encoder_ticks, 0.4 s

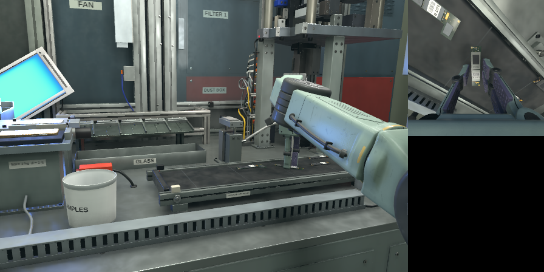R joints 47 101 100 37 75 93 -77, 521 -633 844, 0 0 -100, -10 -99 0, 27. Torso joints 580. Camera 342 363 1124, 43 -88 -20, -90 -44 1
2581,3197,3185,2465,2907,3107,1171,27,580

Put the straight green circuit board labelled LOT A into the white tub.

2582,3189,3188,2462,2909,3099,1168,10,580
